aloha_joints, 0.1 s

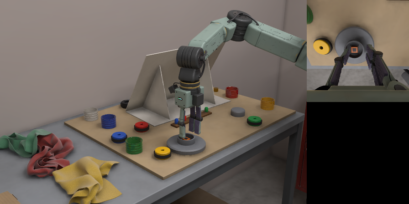R joints -25 109 -96 100 -72 81 109, 357 498 69, 0 0 -100, 23 -97 0, 46. Torso joints 586. Base. Camera -626 1172 613, 82 -45 -35, -49 -87 -2
[-0.441, 1.907, -1.676, 1.738, -1.258, 1.418, 1.910, 0.39, 0.586, 0.000, 0.000, 0.000]

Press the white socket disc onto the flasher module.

[-0.441, 1.906, -1.676, 1.737, -1.257, 1.419, 1.909, 0.39, 0.586, 0.000, 0.000, 0.000]
